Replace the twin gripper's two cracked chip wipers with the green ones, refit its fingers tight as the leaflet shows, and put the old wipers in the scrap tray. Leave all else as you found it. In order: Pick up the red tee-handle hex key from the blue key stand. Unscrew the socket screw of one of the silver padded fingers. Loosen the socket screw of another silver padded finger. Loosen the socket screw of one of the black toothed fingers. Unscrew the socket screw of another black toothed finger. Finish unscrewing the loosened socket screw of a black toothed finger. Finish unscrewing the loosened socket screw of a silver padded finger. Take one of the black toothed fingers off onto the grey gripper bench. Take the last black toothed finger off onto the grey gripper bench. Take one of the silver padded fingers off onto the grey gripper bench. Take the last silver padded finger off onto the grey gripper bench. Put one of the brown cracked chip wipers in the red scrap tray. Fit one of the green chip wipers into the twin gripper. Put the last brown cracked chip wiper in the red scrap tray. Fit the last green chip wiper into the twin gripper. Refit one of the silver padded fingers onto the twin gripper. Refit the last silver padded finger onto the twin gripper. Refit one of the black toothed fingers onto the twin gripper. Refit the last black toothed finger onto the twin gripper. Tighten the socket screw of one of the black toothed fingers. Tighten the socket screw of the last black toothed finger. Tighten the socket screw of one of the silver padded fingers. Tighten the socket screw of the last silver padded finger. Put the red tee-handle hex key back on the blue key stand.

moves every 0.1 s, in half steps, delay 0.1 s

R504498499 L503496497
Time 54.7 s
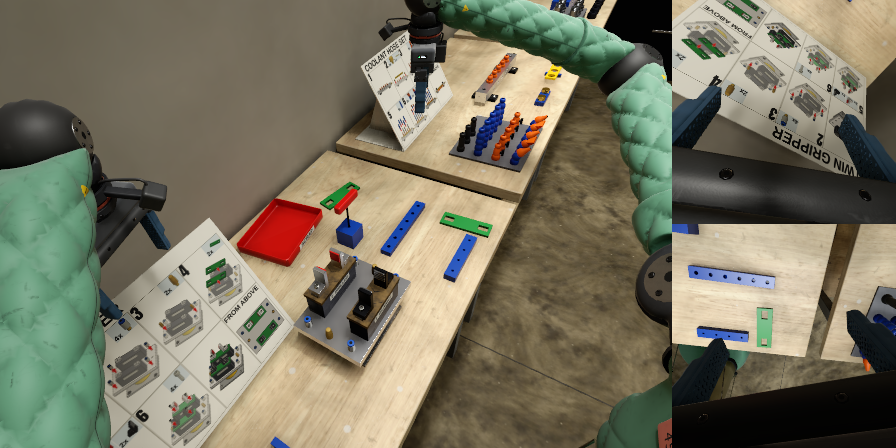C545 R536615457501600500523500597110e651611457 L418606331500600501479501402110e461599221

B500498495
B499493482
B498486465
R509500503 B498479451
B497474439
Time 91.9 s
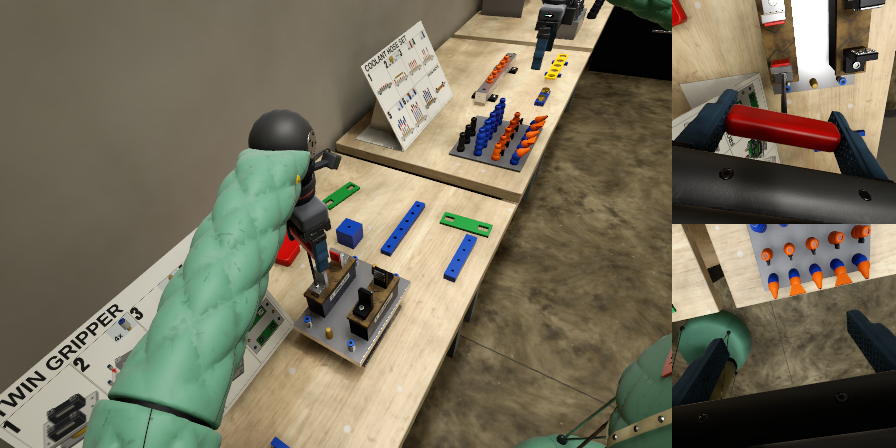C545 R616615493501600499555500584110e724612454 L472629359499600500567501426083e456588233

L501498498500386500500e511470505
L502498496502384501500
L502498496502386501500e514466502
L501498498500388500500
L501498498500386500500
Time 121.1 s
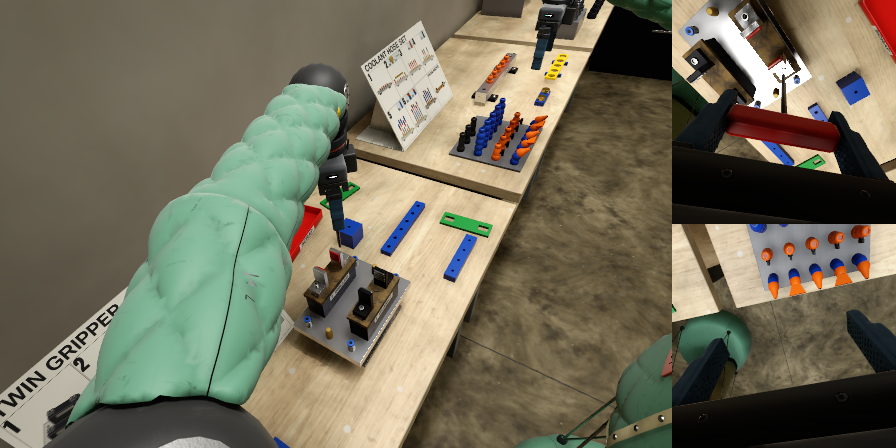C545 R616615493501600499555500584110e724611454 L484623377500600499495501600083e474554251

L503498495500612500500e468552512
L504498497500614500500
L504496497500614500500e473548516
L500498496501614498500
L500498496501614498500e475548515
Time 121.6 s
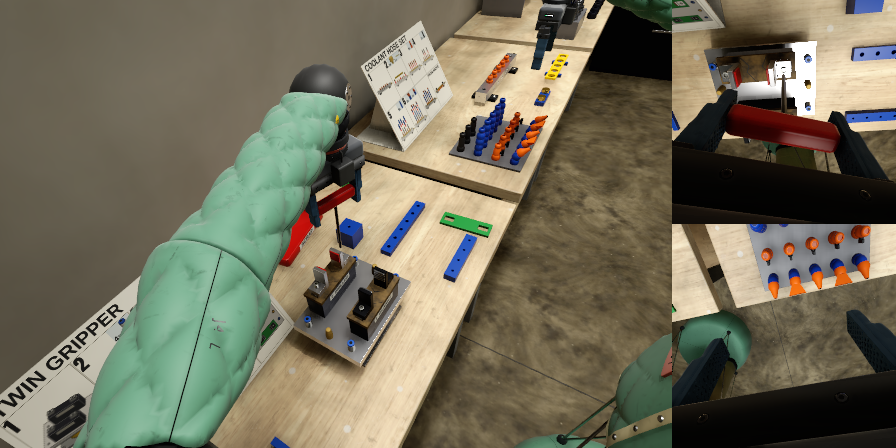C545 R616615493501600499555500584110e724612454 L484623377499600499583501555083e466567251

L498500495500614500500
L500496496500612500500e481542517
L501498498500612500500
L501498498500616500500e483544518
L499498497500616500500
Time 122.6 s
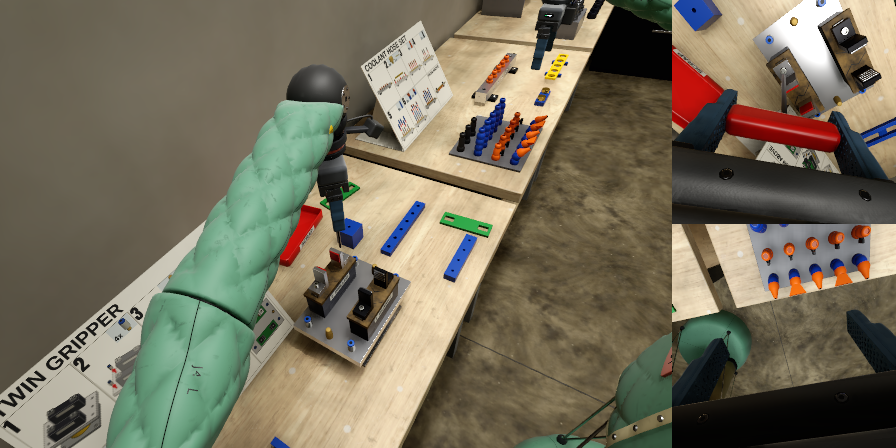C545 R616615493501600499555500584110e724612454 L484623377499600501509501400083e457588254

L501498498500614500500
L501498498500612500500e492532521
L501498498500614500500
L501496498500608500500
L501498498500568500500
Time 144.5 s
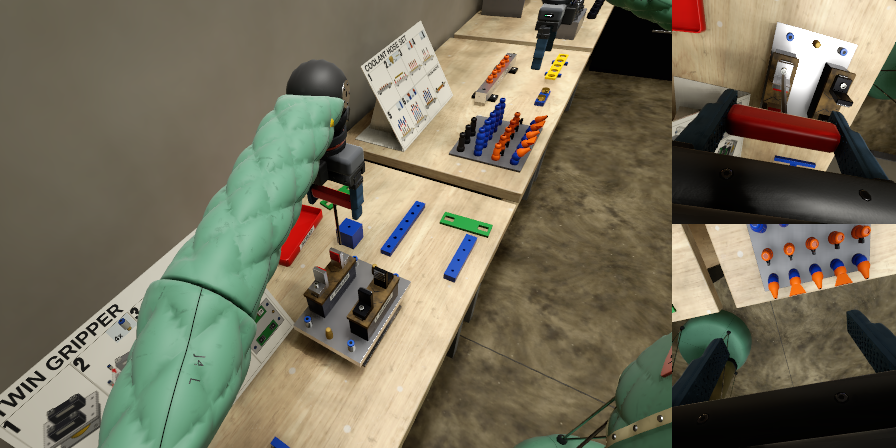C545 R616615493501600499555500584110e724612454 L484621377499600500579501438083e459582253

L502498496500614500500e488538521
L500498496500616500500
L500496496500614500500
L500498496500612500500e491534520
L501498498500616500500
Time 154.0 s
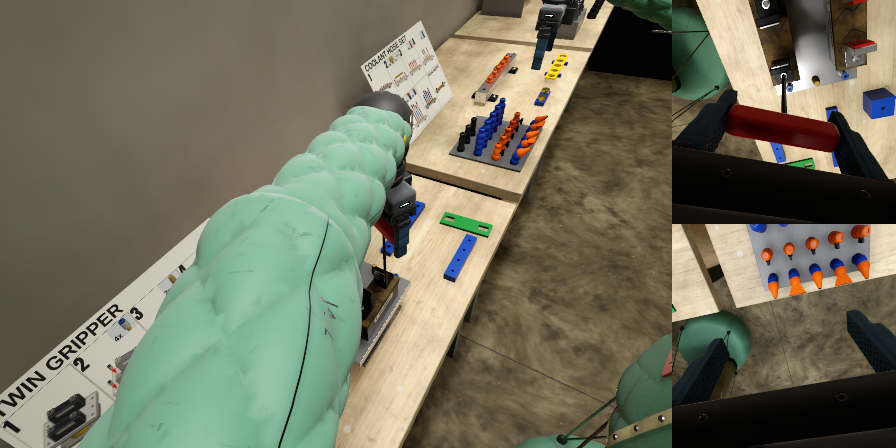C545 R616615493501600499555500584110e724612454 L505628363501600500442501582083e484542242

L500488496500494500500
L497476496500524500500
L498464499500540500500
L501470498500570500500
L502484496500598500500
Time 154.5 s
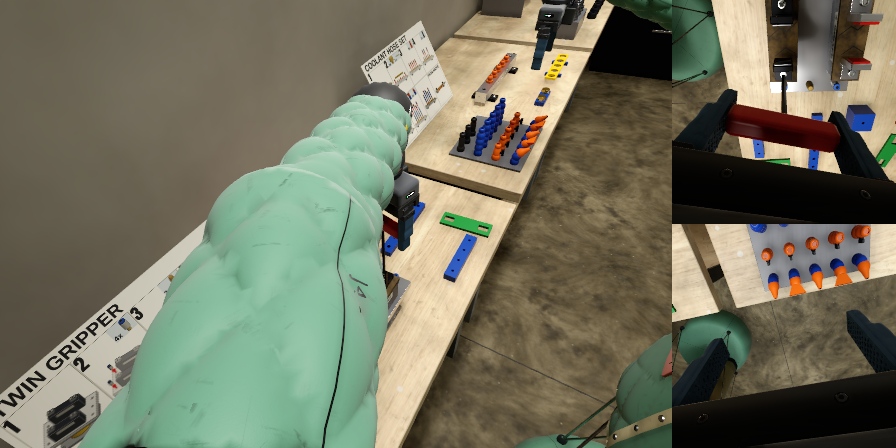C545 R616615493501600499555500584110e724611454 L505624363501600499436501576083e486540241

L500496496500610500500e451558510
L499496497500612500500
L503496499500614500500
L503496499500616500500e457558517
L501498498500614500500
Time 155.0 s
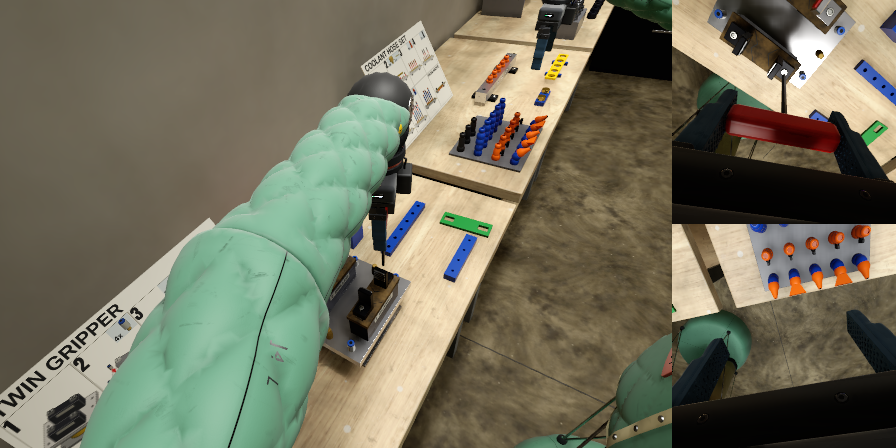C545 R616615493501600499555500584110e724612454 L504622363500600499526501596083e474554241

L502498496500614500500e464556516
L502498496501614498500
L501496498501614498500e469552519
L501498498500614500500
L501498498500614500500e474550523
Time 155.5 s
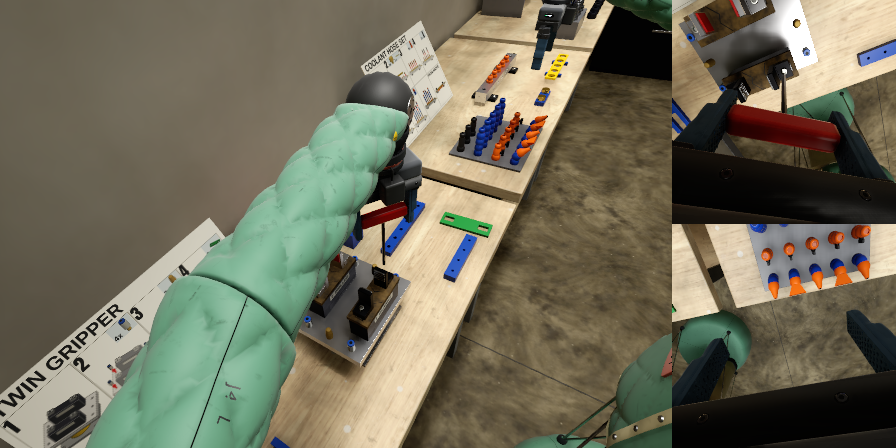C545 R616615493501600499555500584110e724612454 L504622363500600499596501527083e465568243

L501498498500612500500
L502498496500614500500e477550520
L502498496500614500500
L503496495500614500500e481548522
L500496496500614500500
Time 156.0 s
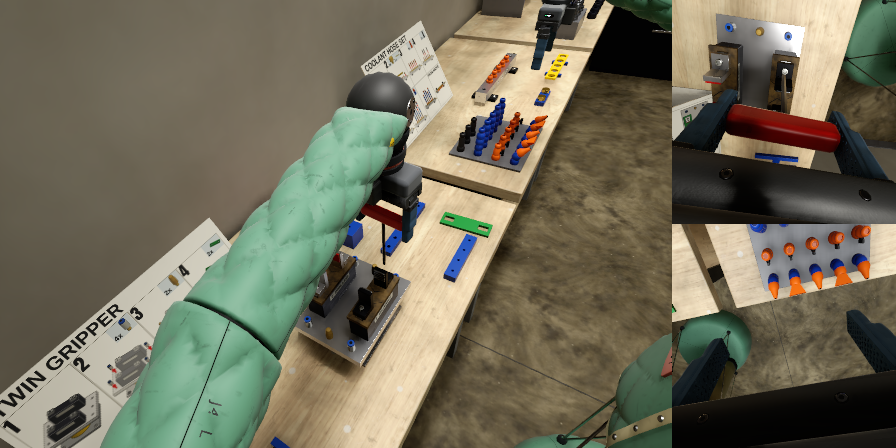C545 R616615493501600499555500584110e724612454 L505622364499600500572501430083e459580246

L503496495500616500500e484546521
L502498496500614500500
L502498496500612500500e486544524
L499498497498614499500
L500496496500612500500e489542524
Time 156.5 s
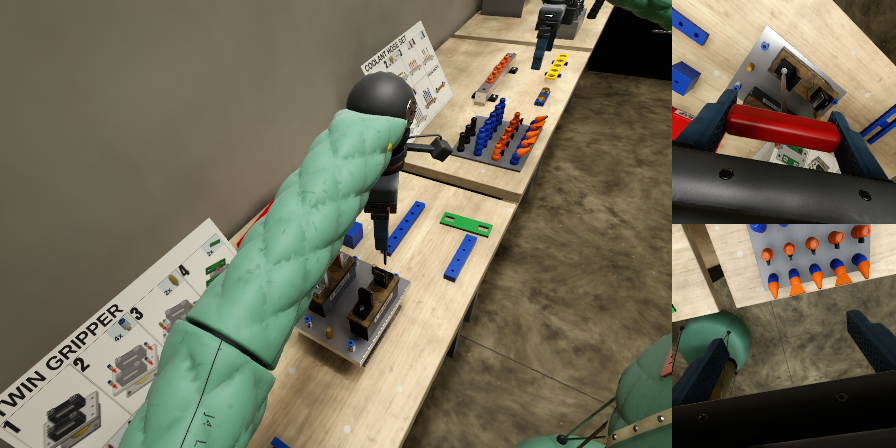C545 R616615493501600499555500584110e724612454 L505622363500600501476501403083e455592249

L500498496500614500500
L499498497500604500500e492538523
L499498497500568500500
L501496498500526500500
hold
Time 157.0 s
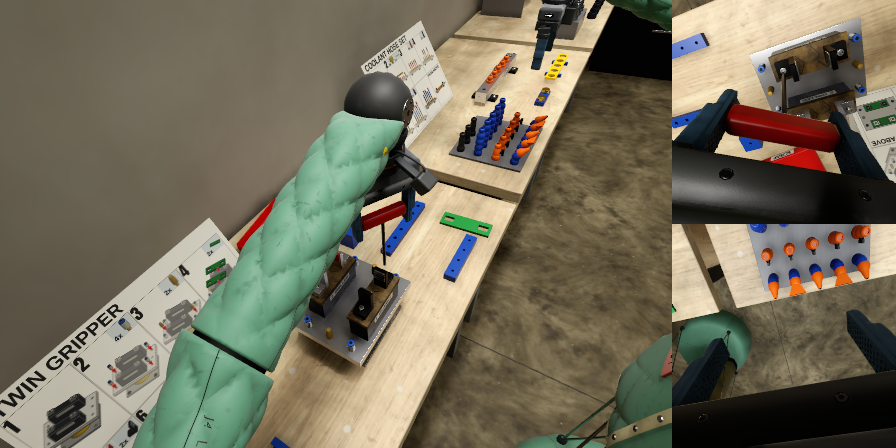C545 R616615493501600499555500584110e724612454 L505622363501600501409501458083e453601253

hold
L502510496502510501500e502494501
L500520496502520501500e505480494
L500520496500524500500e502492496
L500514496500522500500
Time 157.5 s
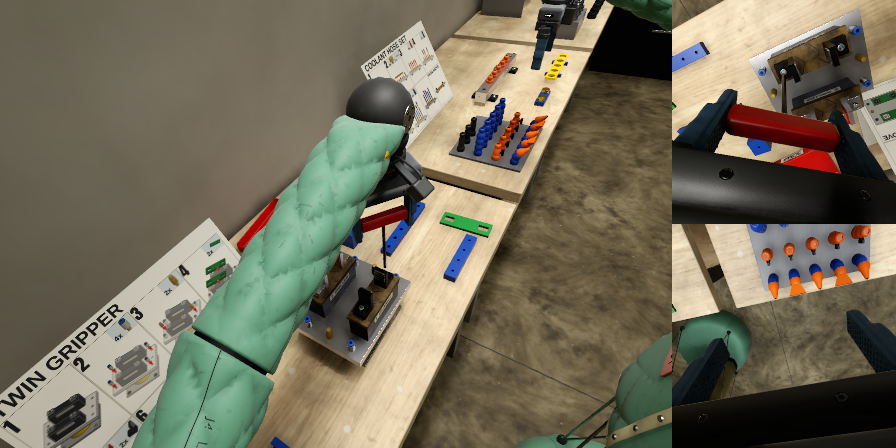C545 R616615493501600499555500584110e724612454 L505624363501600501406501467083e453599251

L502510496500514500500
L500506496
L501504498
L501504498
hold
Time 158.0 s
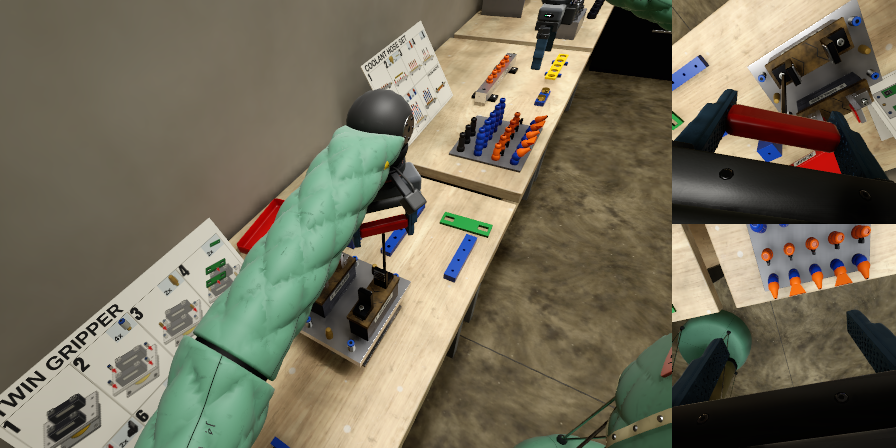C545 R616615493501600499555500584110e724612454 L505628363501600500403501477083e453600251

hold
hold
L501496498500456500500
L501496498502410501500e507472499
L502496496502392501500
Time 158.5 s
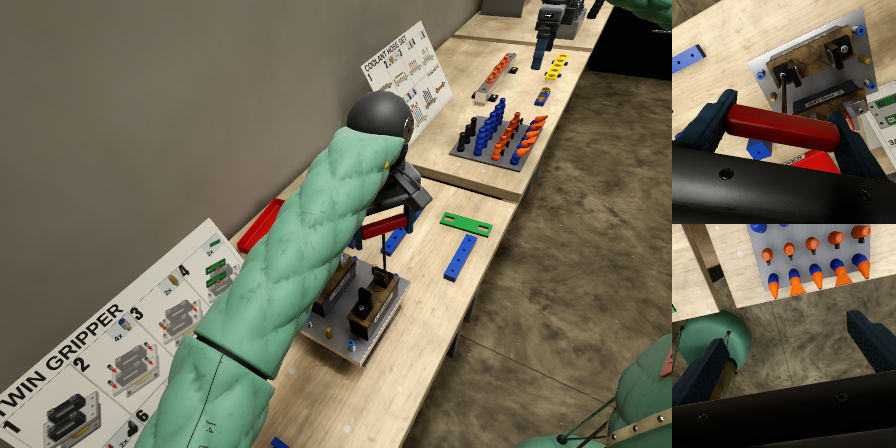C545 R616615493501600499555500584110e724612454 L505628363501600500409501458083e453600251

L502498496500390500500e510464493
L502500496500390500500
L502498496500392500500e512462497
L502498496502392501500
L502496496502390501500
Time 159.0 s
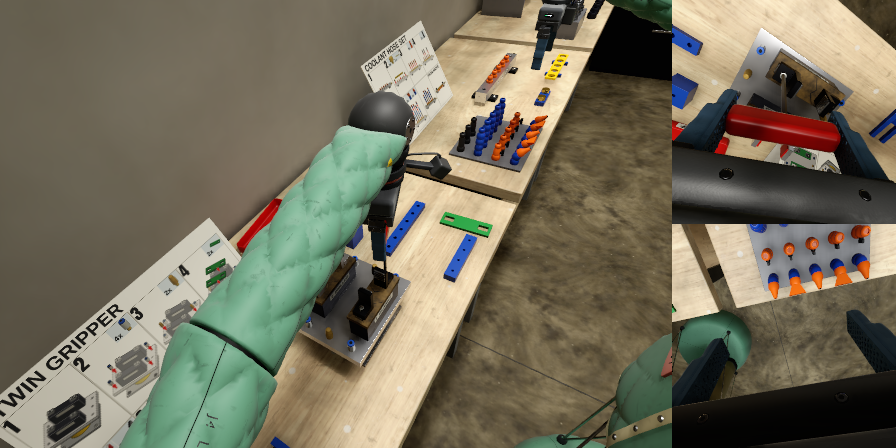C545 R616615493501600499555500584110e724612454 L505628363500600500487500401083e456589248

L502496496501390498500e513466500
L501496498501390498500
L501496498502392501500e518458500
L501496498502392501500
L501494498500390500500e521456503
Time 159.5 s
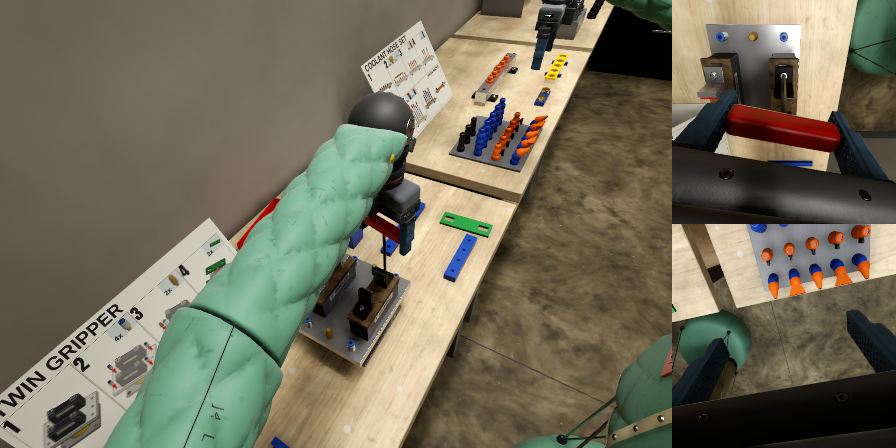C545 R616615493501600499555500584110e724612454 L505628363499600500576501435083e460579245

L501494498500390500500
L501494498500390500500e524454505
L499498497502390501500
L499498497500392500500e525456503
L499498497500392500500
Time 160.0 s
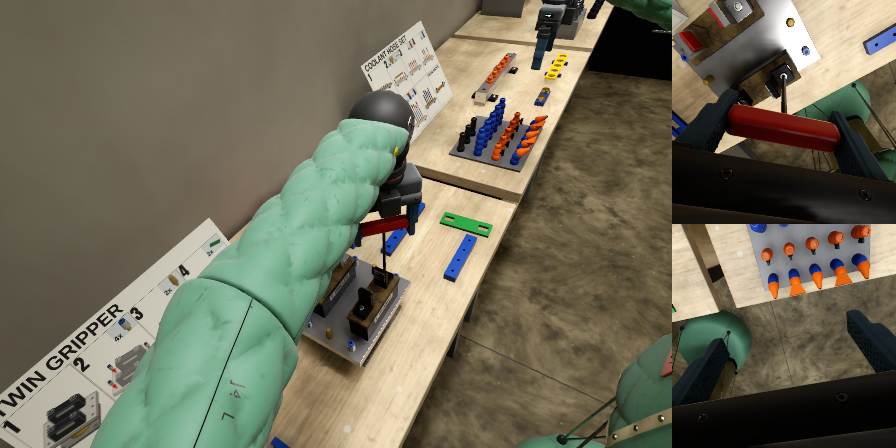C545 R616615493501600499555500584110e724612454 L505628363499600500595501530083e466566243

L499496497500392500500
L500496496500388500500e534450507
L502496496500390500500
L502496496501390503500
L502498496502390501500e541448512
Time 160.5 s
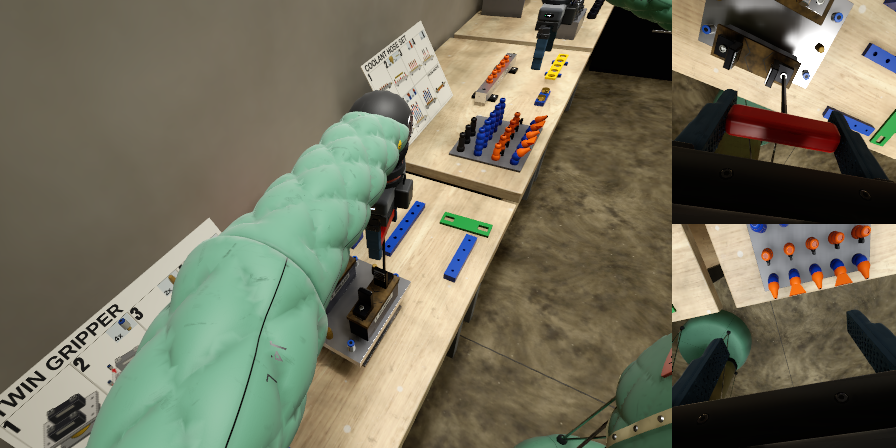C545 R616615493501600499555500584110e724612454 L505628363500600499527501596083e475553242

L500498496500390500500
L502496496500390500500
L502496496500400500500e549450518
L500492496500442500500
L498486495500490500500
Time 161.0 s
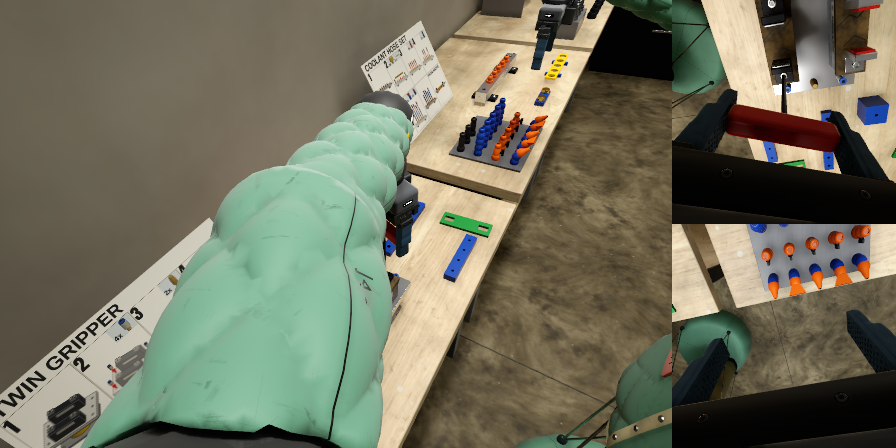C545 R616615493501600499555500584110e724612454 L505628363500600500438501578083e487539242

L498472495500524500500
L499460497500540500500
L501468498500568500500
L504488497500596500500e453550511
L503500499500610500500e448558513
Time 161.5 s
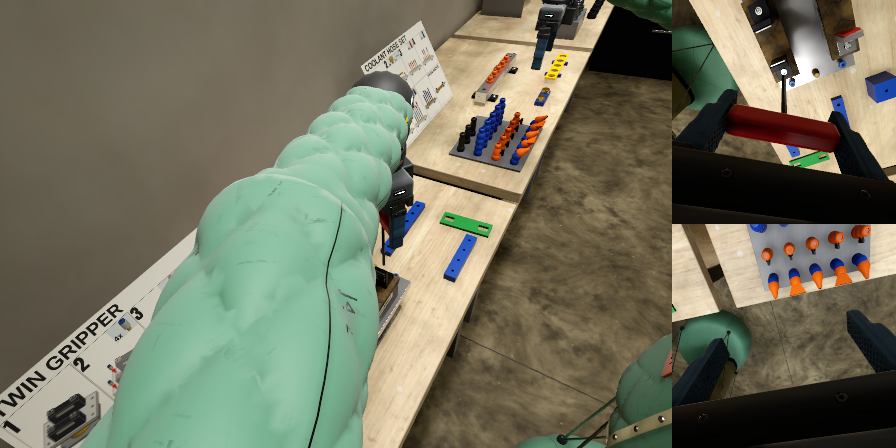C545 R616615493501600499555500584110e724611454 L505622363500600499472501596083e485541240

L501500498500614500500
L502498496500616500500e453562515
L502498496500614500500
L502498496500610500500e461554517
L502498496500612500500
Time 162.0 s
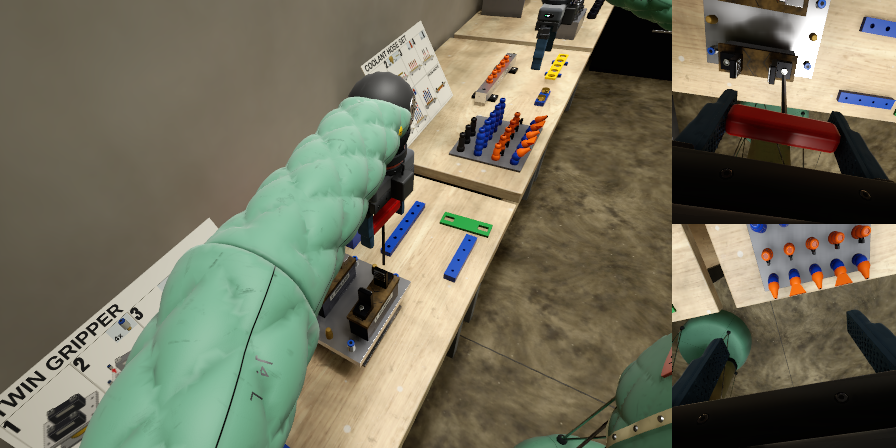C545 R616615493501600499555500584110e724612454 L505622363499600499567501574083e473556241

L501498498500616500500e465556519
L501500498500614500500
L502498496500614500500e473552520
L502498496500612500500
L502496496500614500500e475550521
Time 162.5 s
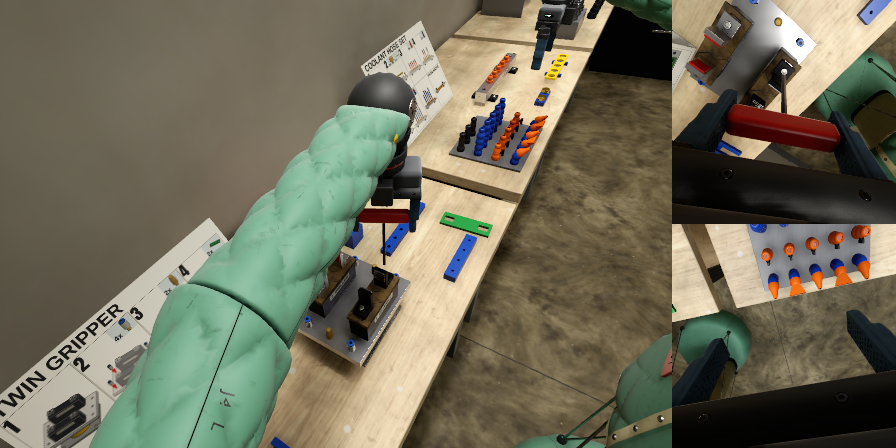C545 R616615493501600499555500584110e724612454 L505622363499600500598501479083e464570243

L502498496498614499500
L502498496500614500500e478548523
L502500496500612500500
L500498496500614500500e483548523
L500500496500616500500
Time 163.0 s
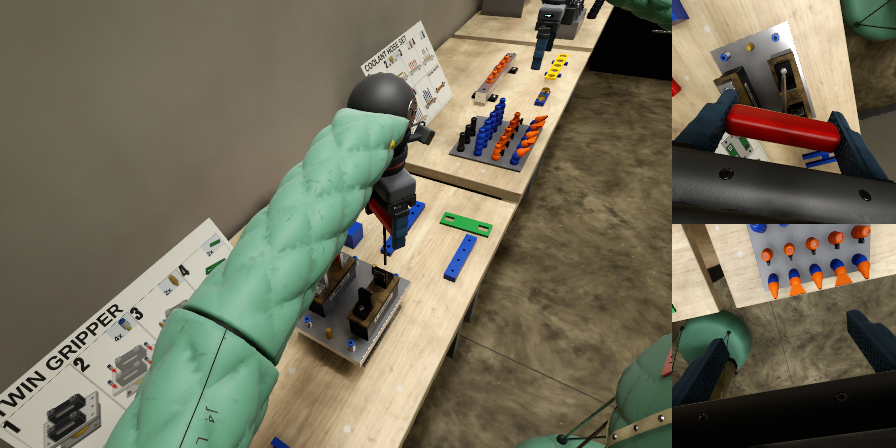C545 R616615493501600499555500584110e724612454 L505622363499600501532501405083e458582246

L501498498500614500500e484546524
L501498498499612502500
L502496496499614502500e487542527
L502498496500614500500
L500496496500614500500e491540524
